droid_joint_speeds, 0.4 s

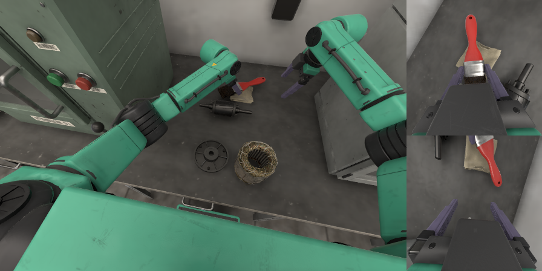R joints 75 31 -67 63 75 -81 -64, 637 -200 107, 22 18 -96, 97 3 23, 80. L joints 58 3 -52 56 48 -65 -18, 651 -23 50, 37 -39 -84, -82 -57 -10, 50. Torso joints 729. Camera 120 12 544, 48 10 -87, 19 -98 0

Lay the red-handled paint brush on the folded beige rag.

[0.00, 0.00, 0.00, 0.00, 0.00, 0.00, 0.00, 0.00, -0.01, 0.01, 0.00, 0.02, 0.00, 0.00, 0.00, 0.55, 0.000]
